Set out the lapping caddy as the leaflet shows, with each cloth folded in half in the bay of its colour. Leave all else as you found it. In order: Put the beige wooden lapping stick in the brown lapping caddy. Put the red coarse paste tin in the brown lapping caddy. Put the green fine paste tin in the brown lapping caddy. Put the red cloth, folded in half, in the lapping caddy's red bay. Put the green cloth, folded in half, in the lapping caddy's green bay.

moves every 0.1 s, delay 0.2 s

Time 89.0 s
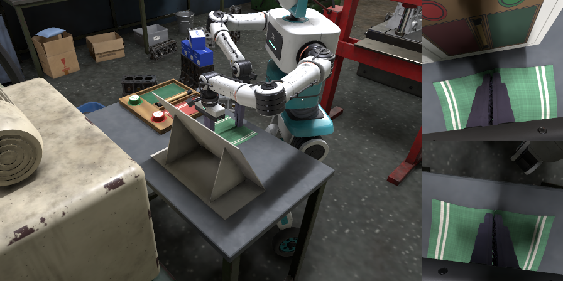C537 R530699544500600500566500425003e505609612 L498699517500600500435500576002e543618459

hold
R500502500500500500511 L501502499500500500512
R500504501500500500525 L501504499500499500526
L501504500500500499500
hold
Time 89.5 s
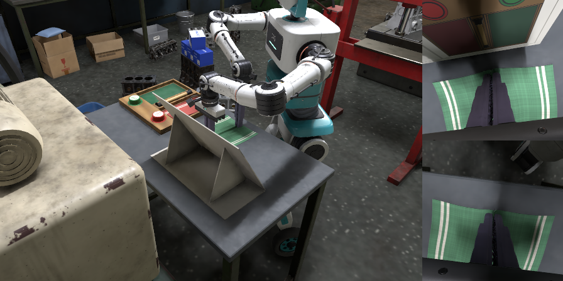C537 R530699544500600500566500425003e505609612 L498699517500600500435500576002e544618459

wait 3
R500502500 L501502499
R500495500500501500500 L502495499
R499485500 L502485499
R499478500 L500478500
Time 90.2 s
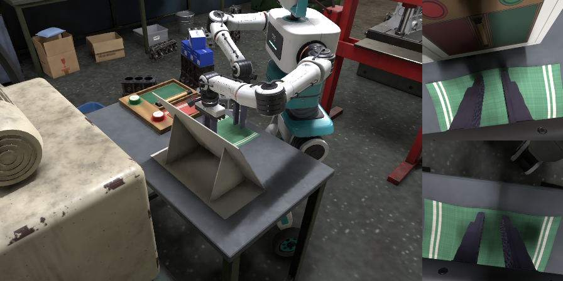C537 R530699544500600500566500425027e505609612 L498699517501600500435500576028e544618459

R501478501 L500478501
R501487500 L500487500
R500496500501500500500
hold
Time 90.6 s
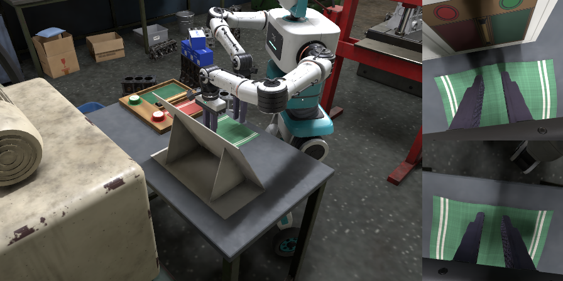C537 R530691544500600499565500424028e505605613 L499691517501600500435501576028e545614458

hold
R500502500 L500502500
R499509500 L500509500500499500500
R499516500 L499517500
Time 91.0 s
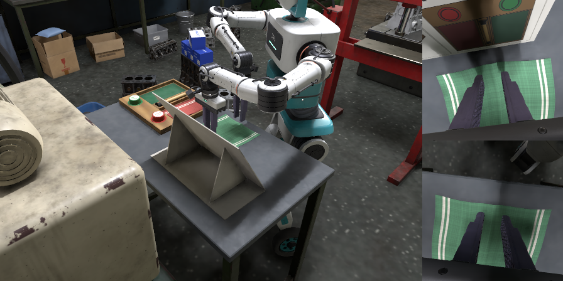C537 R530690544500600500565500424028e505605613 L499690517501600500435501576028e544614458

R499519500 L499520500
R499518500500499500500 L500518500
R500512500 L501512501
R500506500500500500496 L500507500500500500495
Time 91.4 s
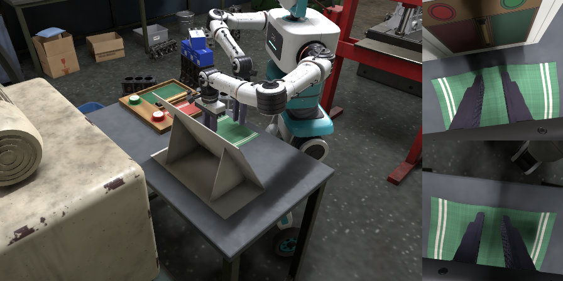C537 R530696545500600500565500424028e505608612 L498696517501600500434501576028e544617459

R500503500500500500500 L500504500500499500500
R500504500500499500490 L500505500500499500490
L501504500500500500490
R499504501500501500491 L501504499500500500491
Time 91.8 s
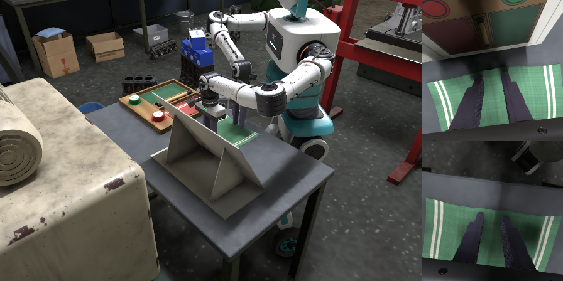C537 R530699544500600500566500425024e505610612 L498699517501600500434501575027e544619459

R499503501
R500503501500499500495 L501504499500500499495
L501503499500500499495
R499503501501501500500
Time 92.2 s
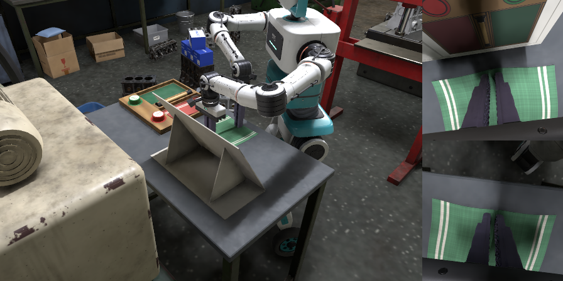C537 R530699544500600500565500424008e505610612 L498699517500600500434500575010e544619459

hold
hold
R500500500500500500500 L500500500500500500500
hold
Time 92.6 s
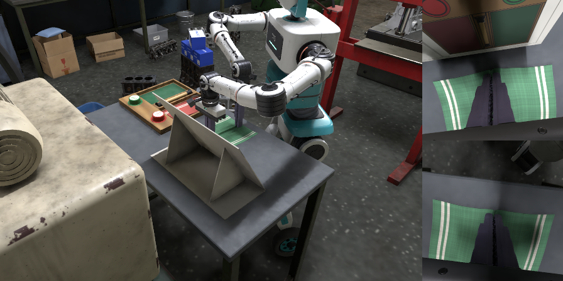C537 R530699544500600500565500424002e505610612 L498699517500600500434500575003e544619459

hold
hold
R499502500500499500512 L500502499500500499512
R499503500500499500526 L500504499500500499526
hold
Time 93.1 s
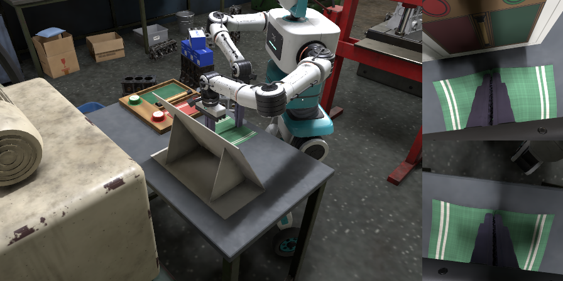C537 R530699544500600500566500425002e505610612 L498699517500600500434500575002e544619459

hold
hold
R500503501 L501504499
hold
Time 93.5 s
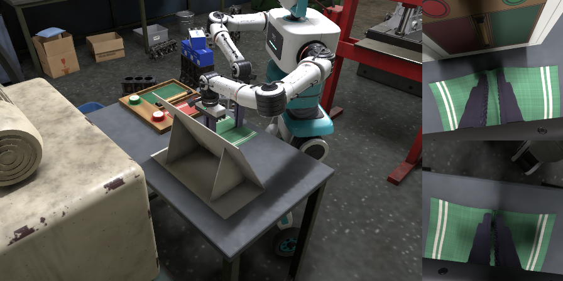C537 R530699544500600500566500425017e505610612 L498699517500600500434500575025e544619459

R500502501 L501502499
R500494501 L501494499501501499500
R500484501500500500500 L501485499
R499478500 L501478500
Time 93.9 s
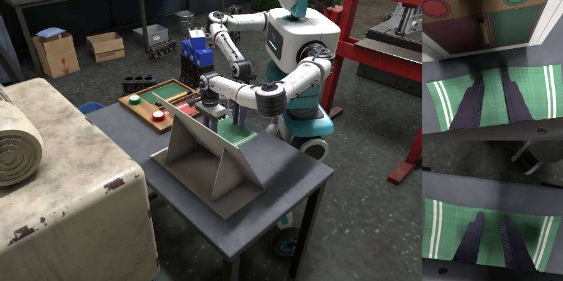C537 R530699545500600500566500425028e505610612 L499699517501600500434501575028e544619459

R500480501 L501478501
R500488501 L500487500
R500496500
hold
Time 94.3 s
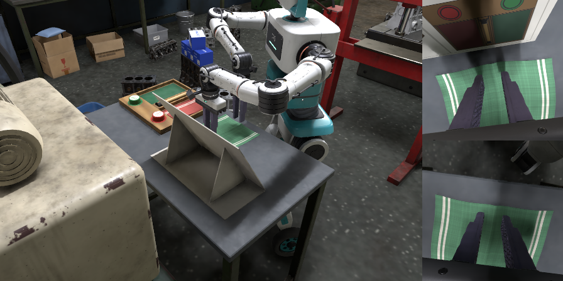C537 R530690545500600500566500425028e505606614 L499690517501600501435500576028e545615458

hold
R500502500 L500502500
R500509500 L499509500
R500516500 L499517500
R500519500 L499520501
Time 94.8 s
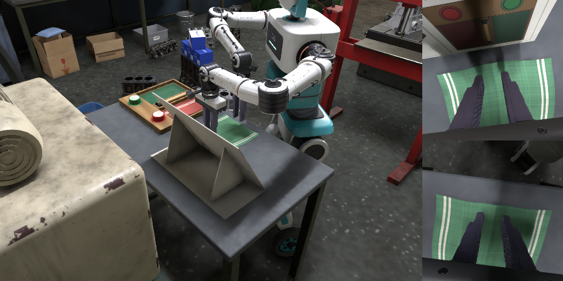C537 R530691545500600500566500425028e505606614 L499690517501600501435500576028e545615458

R500518500 L499518501
R500512500 L500512500
R500506500500500500496 L500506500500500500495
R500503500 L500504500
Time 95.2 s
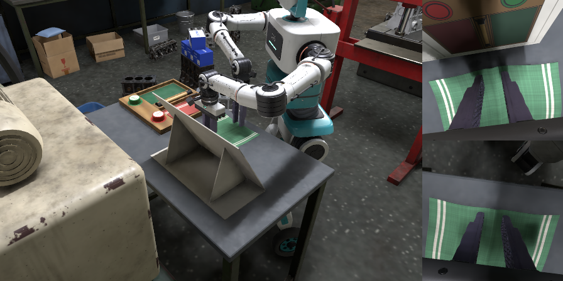C537 R530699545500600500566500425028e505611613 L498699517501600501435501576028e544619459

R500504500500499500490 L500505500500500500490
L500504500500500500490
R500504500500501500491 L501504500500500500491
hold
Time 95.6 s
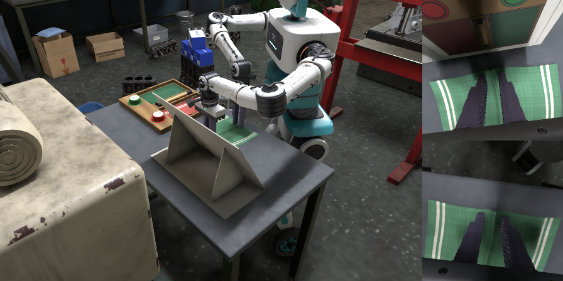C537 R530699545500600500566500425019e505611613 L498699517501600500435500576019e544619459

R500503500500499500495 L501504499500500499495
R500503500500499500495 L501504499501500499495
hold
R499503501500501500500 L501504499500500499500
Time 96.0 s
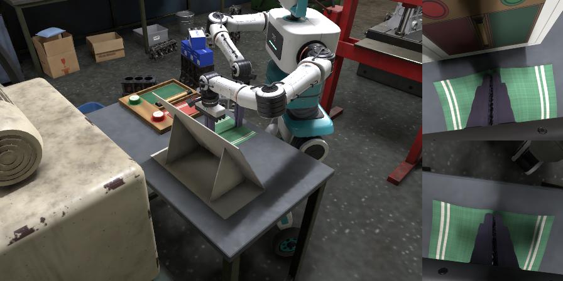C537 R530699545500600500566500425002e505611613 L498699517500600500435500576003e544620459

hold
hold
R499494500500500500497 L501495499500500499497
R499483500 L501484499
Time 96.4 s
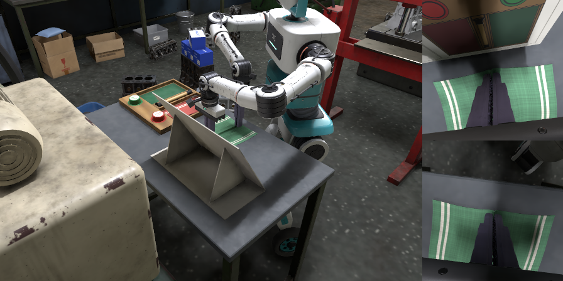C537 R530699545500600499566500425002e505611613 L498699517501600501435500576003e544620459

R500469500 L500469500
R500459501501500500505 L501459500500500500505
R500455502 L500455501
R497456504500498499500e502476509 L498455502500498500500e498479502
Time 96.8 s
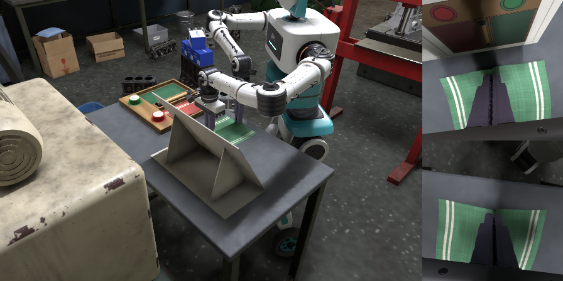C537 R529692545500600499566500425002e505608614 L498692517501600501435500576002e545617458

R490461512500493500500 L497459505500493500500e496478506
R484468520500488500500 L496467508499489499500e493483508
R478480525501485500500 L495479510499485499500
R474490527501483500500 L494489512500483500500
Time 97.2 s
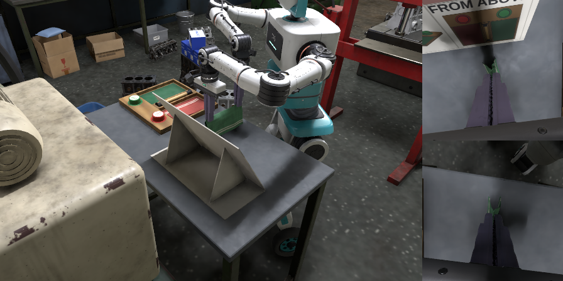C537 R526671549500600499571500430002e505596622 L498670518501600501429500571002e543606460

R473493527501483500500 L494495513500482500500
R472493526500482500500 L494494514500482500500
R472494526500482500500 L495494515500482500500
R473496525501482500500 L496495515500482500500
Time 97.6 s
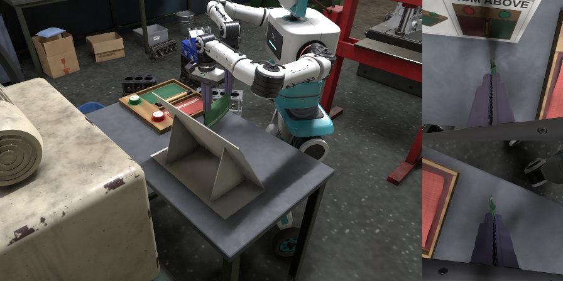C537 R515665560500600500587500451002e503597636 L495665524501600500413501550002e539604465

R473496524501482501500 L496495516500483500500
R472495524500482501500 L495495517500483501500
R471494524500482500500 L496494518500482501500e492492513
R471494522501483500500 L497494519500482500500e492491514
